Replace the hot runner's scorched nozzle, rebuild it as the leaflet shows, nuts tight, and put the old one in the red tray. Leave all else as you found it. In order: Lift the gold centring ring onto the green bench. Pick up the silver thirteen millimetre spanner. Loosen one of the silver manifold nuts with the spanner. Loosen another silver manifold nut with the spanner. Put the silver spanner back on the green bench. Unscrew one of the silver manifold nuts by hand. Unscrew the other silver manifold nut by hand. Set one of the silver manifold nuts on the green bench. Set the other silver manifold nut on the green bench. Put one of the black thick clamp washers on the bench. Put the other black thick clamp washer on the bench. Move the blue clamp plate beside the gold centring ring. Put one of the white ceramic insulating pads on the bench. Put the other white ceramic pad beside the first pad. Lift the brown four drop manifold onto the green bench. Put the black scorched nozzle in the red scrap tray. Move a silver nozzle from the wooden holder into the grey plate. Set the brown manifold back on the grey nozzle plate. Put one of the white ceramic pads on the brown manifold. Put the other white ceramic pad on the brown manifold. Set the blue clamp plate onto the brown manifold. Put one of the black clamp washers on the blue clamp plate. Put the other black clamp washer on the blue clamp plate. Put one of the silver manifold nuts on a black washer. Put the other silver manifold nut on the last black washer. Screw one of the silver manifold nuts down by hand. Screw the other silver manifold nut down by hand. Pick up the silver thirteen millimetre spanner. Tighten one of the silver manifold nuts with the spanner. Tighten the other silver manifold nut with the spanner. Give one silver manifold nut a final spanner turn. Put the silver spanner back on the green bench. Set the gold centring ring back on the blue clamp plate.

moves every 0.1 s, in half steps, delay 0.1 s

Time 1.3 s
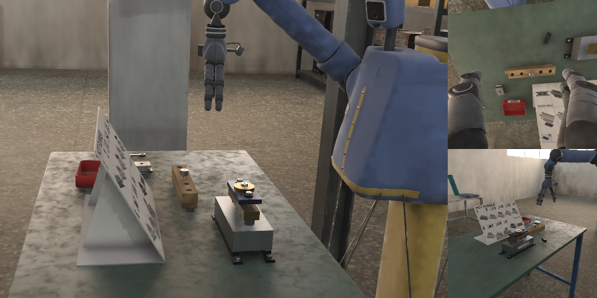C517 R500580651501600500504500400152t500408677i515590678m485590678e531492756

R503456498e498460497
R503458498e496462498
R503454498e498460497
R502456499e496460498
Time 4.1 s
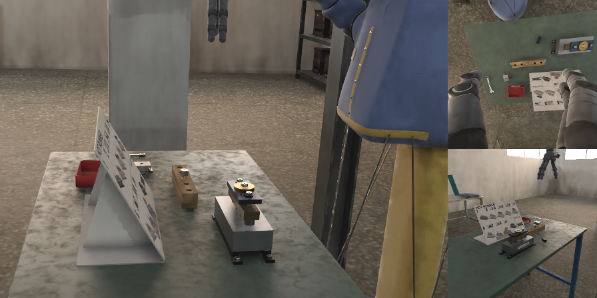C517 R500533651500600500505500400152t500408677i515590678m485590678e530444756

B519531542
B525542556
B528548565
B529550568
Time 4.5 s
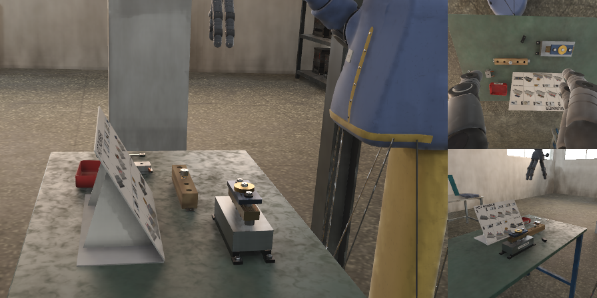C517 R503533614501600500518500402152t500408677i515590678m485590678e520445727

B529550566
B526544559
B520534546
B513521530
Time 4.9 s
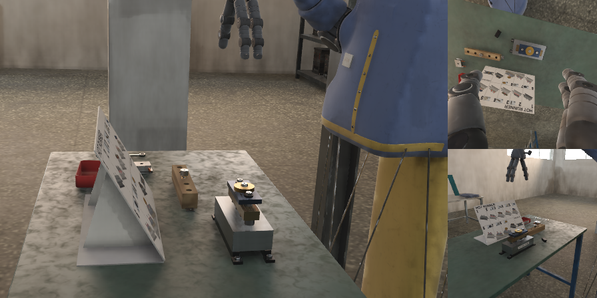C517 R514533567500600501535501406152t500408677i515590678m485590678e511444683

hold
hold
hold
hold
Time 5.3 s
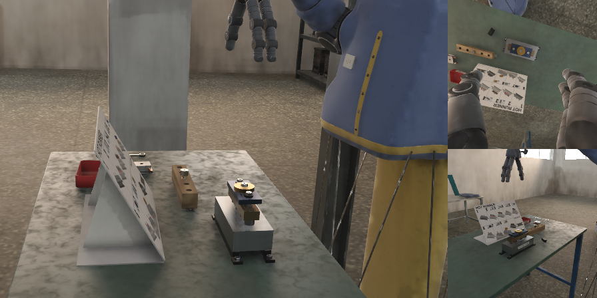C517 R518532561500600500539500408152t500408677i515590678m485590678e510444670

hold
hold
hold
hold
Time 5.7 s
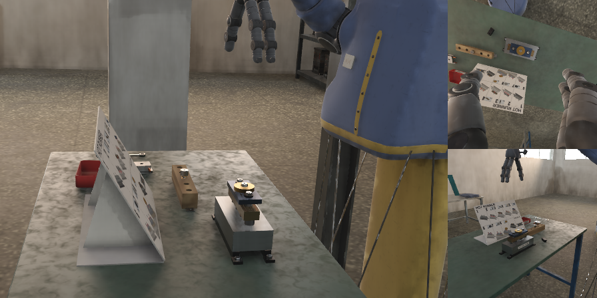C517 R518533559501600501539500408152t500408677i515590678m485590678e510444669

hold
R503498500
hold
R503500498
